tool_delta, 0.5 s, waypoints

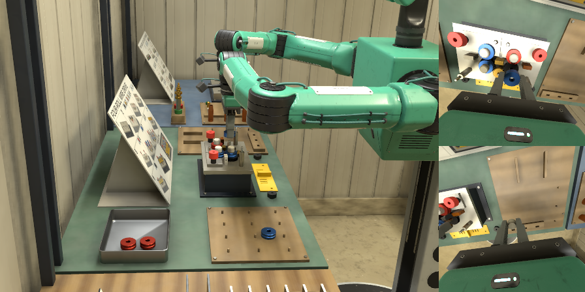R 37 472 1621, 0 100 0, -8 0 100, 19. L 45 504 1422, 0 100 0, -7 0 100, 34. Base. Camera 633, 1 36 93, 100 -3 0

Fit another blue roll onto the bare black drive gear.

R500500500500500500481 L500499509500500500467 B500500500
